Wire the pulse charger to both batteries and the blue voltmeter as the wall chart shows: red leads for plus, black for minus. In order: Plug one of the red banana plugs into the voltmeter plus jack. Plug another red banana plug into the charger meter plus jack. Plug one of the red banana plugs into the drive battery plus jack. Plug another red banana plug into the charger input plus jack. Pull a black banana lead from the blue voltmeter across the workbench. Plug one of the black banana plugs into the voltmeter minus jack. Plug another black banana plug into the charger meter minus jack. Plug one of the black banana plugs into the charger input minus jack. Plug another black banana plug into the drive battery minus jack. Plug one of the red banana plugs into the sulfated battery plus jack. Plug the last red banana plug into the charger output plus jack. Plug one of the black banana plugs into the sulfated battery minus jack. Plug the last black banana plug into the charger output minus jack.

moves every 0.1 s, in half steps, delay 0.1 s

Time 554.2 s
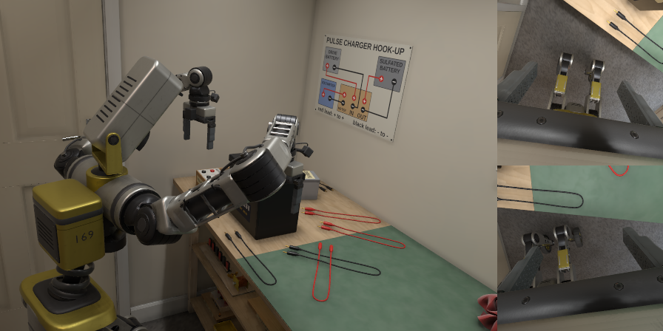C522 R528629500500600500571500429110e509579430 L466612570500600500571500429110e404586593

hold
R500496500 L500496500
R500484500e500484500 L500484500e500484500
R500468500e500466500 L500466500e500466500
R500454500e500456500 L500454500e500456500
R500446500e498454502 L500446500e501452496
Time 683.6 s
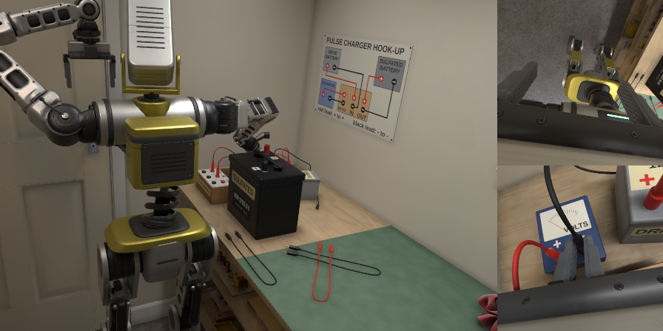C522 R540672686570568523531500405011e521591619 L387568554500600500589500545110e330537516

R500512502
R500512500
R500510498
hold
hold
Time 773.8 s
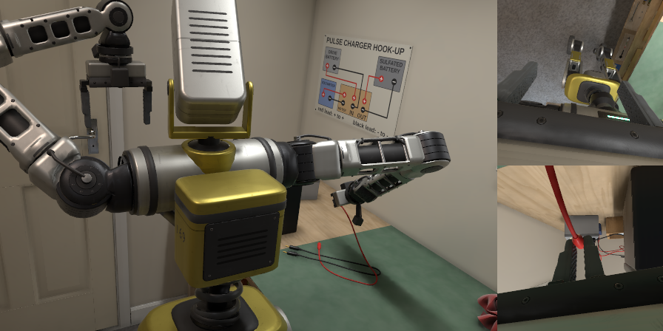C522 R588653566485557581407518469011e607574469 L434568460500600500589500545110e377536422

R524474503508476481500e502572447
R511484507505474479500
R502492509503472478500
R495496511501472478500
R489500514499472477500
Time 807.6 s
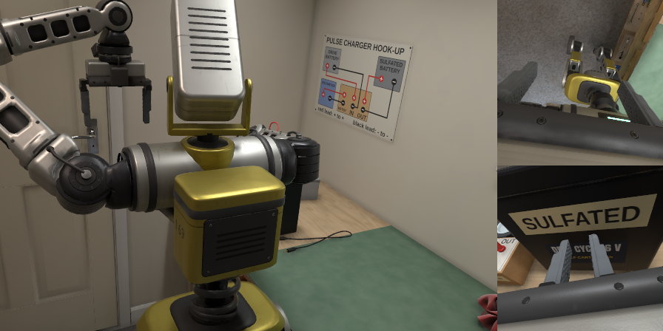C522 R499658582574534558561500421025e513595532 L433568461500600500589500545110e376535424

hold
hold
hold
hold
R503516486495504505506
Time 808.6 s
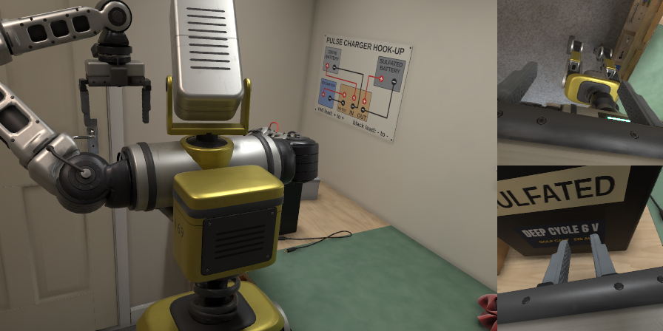C522 R502668572573554542553495415028e519597533 L433568462500600500589500545110e376535424

R515534444475516521500
R515528444475516521500
R517520444476516523500
R519512445478516524500
R518506447482514527500
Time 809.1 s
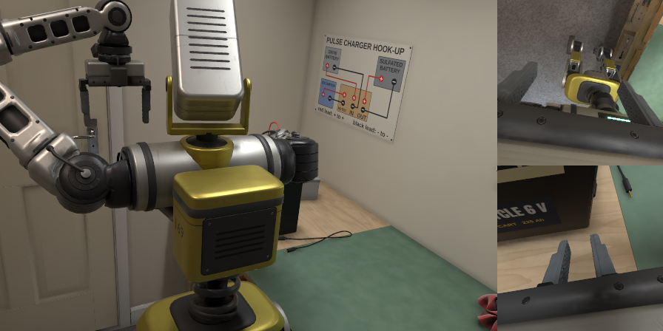C522 R506675558565573520543486411028e529598534 L433568462500600500589500545110e376535424

R518502447484514527500
R518498449485514529500
R518494449487514530500
R520486449489514530500
R523476452493514531500
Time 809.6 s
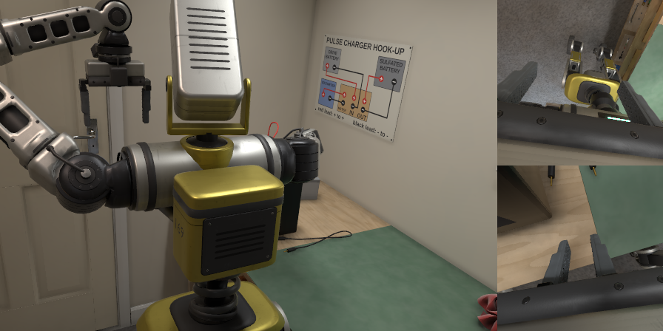C522 R510674544544590502536484408028e549595533 L433568462500600500589500545110e376535424

R527464453495514532500
R533456452495514532500
R542448452495512532500
R548446449495510532500
R556452445490506526500
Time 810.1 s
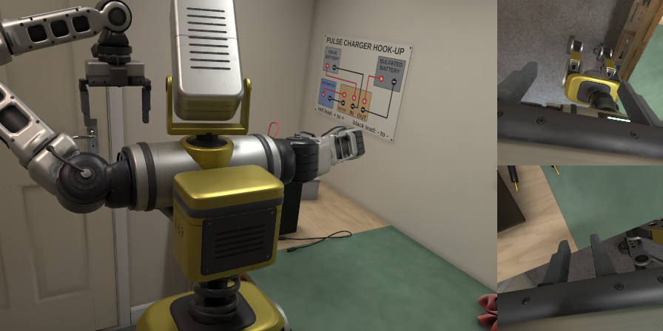C522 R519663531515599494529490405028e576589522 L433568462500600500589500545110e376535424

R558462443483502523500
R552480452475498519500
R543498465471496518500
R531510480469494518500
R525516489469494518500
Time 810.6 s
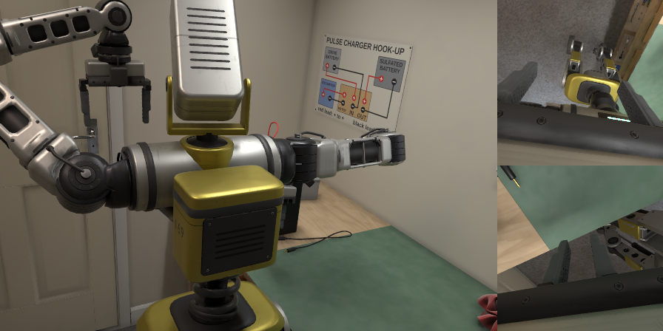C522 R533657519495597475532478408028e596583500 L433568462500600500589500545110e376535424

R519520496469496520500
R516524504470498522500
R512528511474498523500
R513530517478498526500
R517536524481502529500
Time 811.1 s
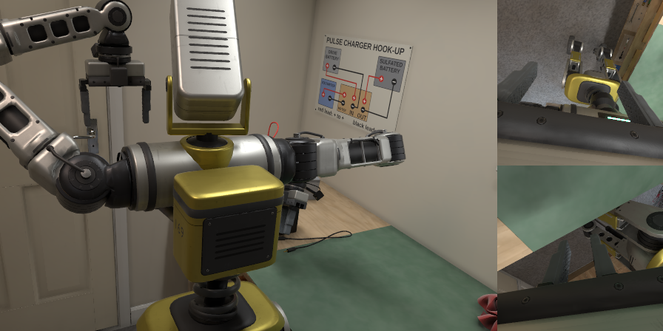C522 R537663519478584450541462417028e595584501 L433568462500600500589500545110e376535424

R519542533487504532500
R524546547494504534500
R529548560505504532500
R536546568512504529500
R539542570519502525500
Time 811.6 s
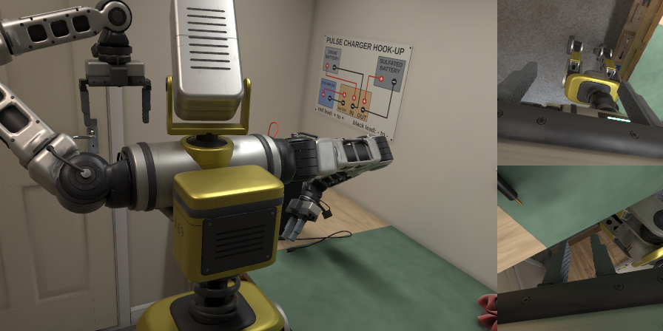C522 R544675531453570446549470418028e590590508 L433568462500600500589500545110e376535424

R543536573526500520500e474524525
R543528571531500517500
R536518559526500512500
R524512538519500506500
R512506519
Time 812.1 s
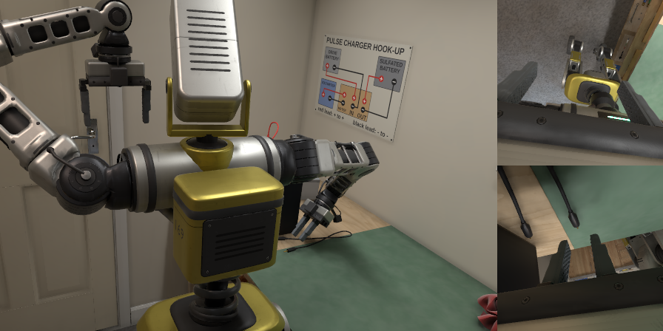C522 R554682549441571462552497414028e583597514 L433568462500600500589500545110e376536424

R505500507504500501500
hold
R500500500
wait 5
R500500502
hold
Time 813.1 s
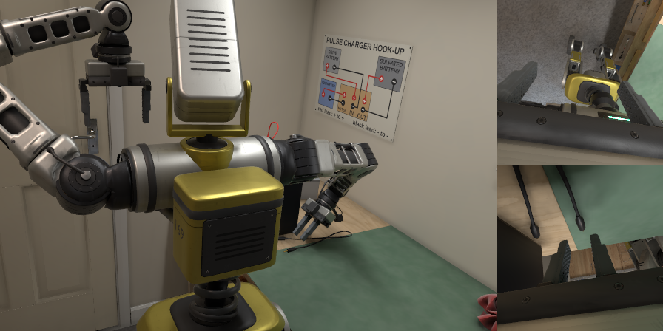C522 R555683550441572464552500414028e583598514 L433568462500600500589500545110e376536424

hold
hold
R493506494
R489514487
R483522484
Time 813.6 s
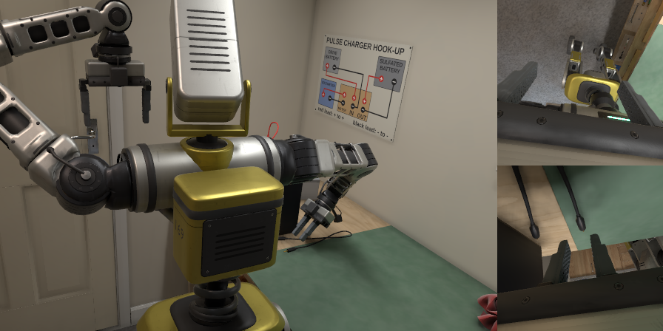C522 R554683550441572464552500414028e583598514 L433568462500600500589500545110e376536424

R481528483500502500500
R479530485
R482530488
R486524491
R491518496
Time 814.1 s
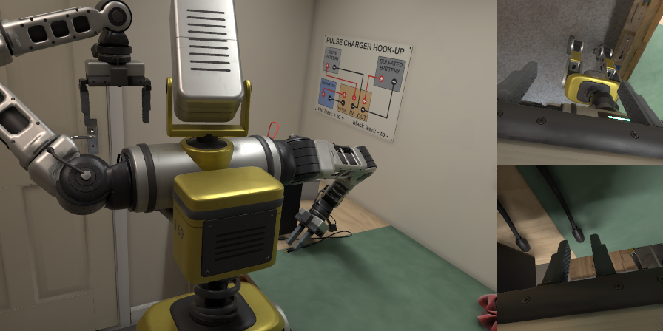C522 R549691546440572465551500414028e582600514 L433568462500600500589500545110e376536424

hold
R498502500
R500500500
hold
R500500500500500500472
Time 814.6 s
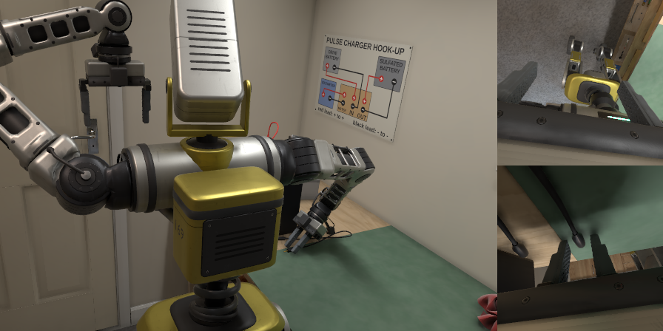C522 R548692545440572465551500414028e581601514 L433568462500600500589500545110e376536424

hold
hold
hold
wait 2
R504476501
R508450500498502500500
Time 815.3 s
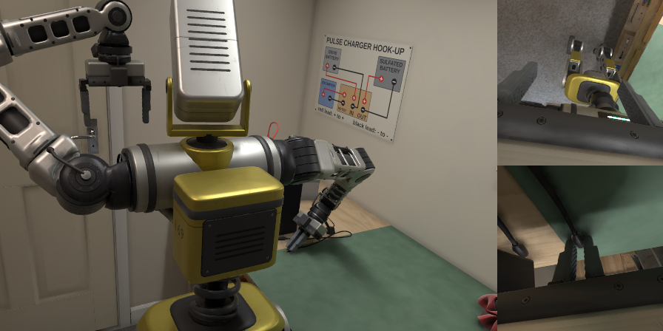C522 R548691545440572464551500414011e582600514 L433568462500600500589500545110e376536424

R516428500494502499500
R522420503488504497500
R534424512481508492500
R547434521476514488500
R556444531477520483500
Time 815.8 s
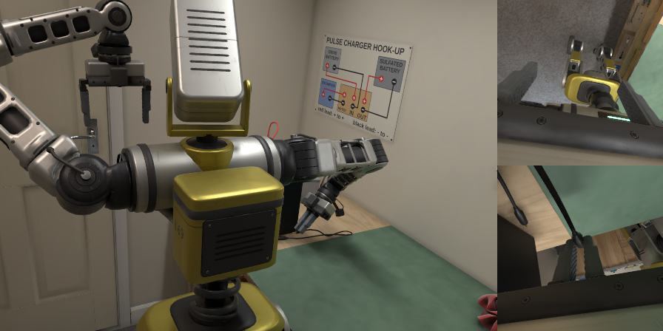C522 R555673547442571460546489412011e588593510 L433568462500600500589500545110e376536424

R562452535483522478500e491486510
R561454530487522477500
R556454523487524475500
R553456518487522475500
R550456515488520473500
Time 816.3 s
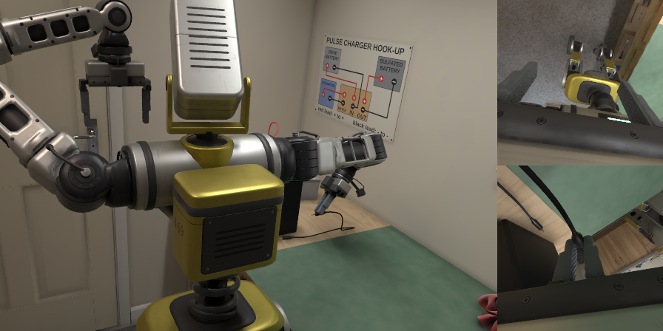C522 R571660555449577461522468408011e587589511 L433568462500600500589500545110e375535424

R540458513486518470500
R531460509487514468500
R519462508489506467500
R508462508491500465500
R495464511493492466500
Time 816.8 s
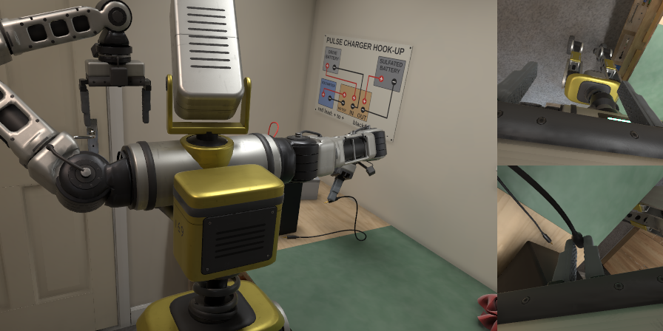C522 R579649558467585458499455411011e587585512 L433568462500600500589500545110e376535424

R487468513497486467500
R478470516501480469500
R476472517504478472500
R471474518508476473500
R469474518510476474500
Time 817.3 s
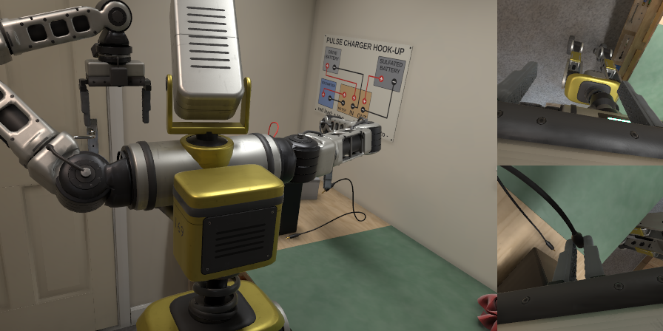C522 R575640562500590456500456410011e584581515 L433568462500600500589500545110e376535424

R467476517512474476500
R465476517513474478500e488482509
R463476516513474480500
R463476516514474483500
R462476516516472483500
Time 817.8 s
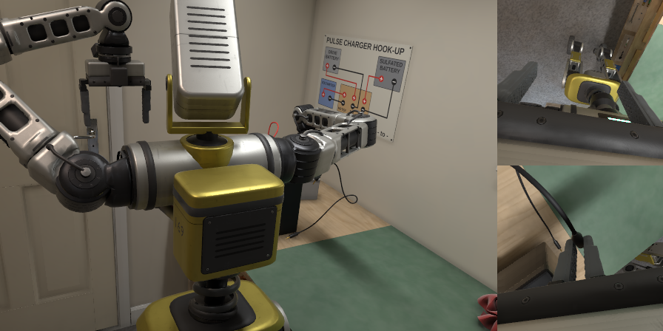C522 R565634566528591470514465407011e581577517 L433568462500600500589500545110e376535424

R460476515516472483500
R458476515516472483500
R456474515518472486500
R454474512519472488500
R453476510519472490500
